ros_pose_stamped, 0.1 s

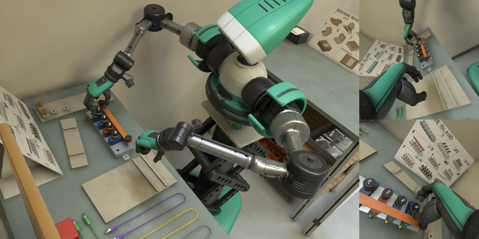R 504 -249 951, 1 -2 -100, 100 2 1, 32, tips 15 24 124, 24 70 125, 6 70 125, -10 40 65, -21 39 59. L 446 92 1012, 1 -1 -100, -28 96 -1, 34, tips 15 -23 124, 23 -71 125, 6 -71 125, -10 -40 66, -21 -39 60. Base. Camera 800 638 1801, -46 -57 -68, -85 50 16
right_pose: {position: {x: 0.5044, y: -0.2494, z: 0.9512}, orientation: {x: 0.700, y: 0.714, z: -0.005, w: 0.009}}
right_gripper: {position: 0.0316}
right_thumb: {thumb_x: 0.0149, thumb_y: 0.0237, thumb_z: 0.1243}
right_index: {index_x: 0.0239, index_y: 0.0704, index_z: 0.1251}
right_middle: {middle_x: 0.0058, middle_y: 0.0702, middle_z: 0.1249}
right_ring: {ring_x: -0.0098, ring_y: 0.0403, ring_z: 0.0652}
right_little: {little_x: -0.0214, little_y: 0.0392, little_z: 0.0585}
left_pose: {position: {x: 0.4456, y: 0.0922, z: 1.0123}, orientation: {x: -0.141, y: 0.990, z: -0.006, w: 0.006}}
left_gripper: {position: 0.0335}
left_thumb: {thumb_x: 0.0150, thumb_y: -0.0227, thumb_z: 0.1241}
left_index: {index_x: 0.0234, index_y: -0.0712, index_z: 0.1252}
left_middle: {middle_x: 0.0062, middle_y: -0.0711, middle_z: 0.1252}
left_ring: {ring_x: -0.0099, ring_y: -0.0402, ring_z: 0.0661}
left_little: {little_x: -0.0210, little_y: -0.0391, little_z: 0.0598}
base: {forward: 0.0000, left: 0.0000, turn_left: 0.000}

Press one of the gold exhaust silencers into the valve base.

right_pose: {position: {x: 0.5103, y: -0.2529, z: 0.9671}, orientation: {x: 0.697, y: 0.717, z: -0.005, w: 0.009}}
right_gripper: {position: 0.0241}
right_thumb: {thumb_x: 0.0148, thumb_y: 0.0275, thumb_z: 0.1243}
right_index: {index_x: 0.0239, index_y: 0.0663, index_z: 0.1251}
right_middle: {middle_x: 0.0058, middle_y: 0.0662, middle_z: 0.1249}
right_ring: {ring_x: -0.0098, ring_y: 0.0401, ring_z: 0.0663}
right_little: {little_x: -0.0209, little_y: 0.0390, little_z: 0.0596}
left_pose: {position: {x: 0.4455, y: 0.0923, z: 1.0124}, orientation: {x: -0.141, y: 0.990, z: -0.006, w: 0.006}}
left_thumb: {thumb_x: 0.0151, thumb_y: -0.0224, thumb_z: 0.1241}
left_index: {index_x: 0.0234, index_y: -0.0708, index_z: 0.1251}
left_ring: {ring_x: -0.0100, ring_y: -0.0402, ring_z: 0.0659}
left_little: {little_x: -0.0216, little_y: -0.0391, little_z: 0.0592}
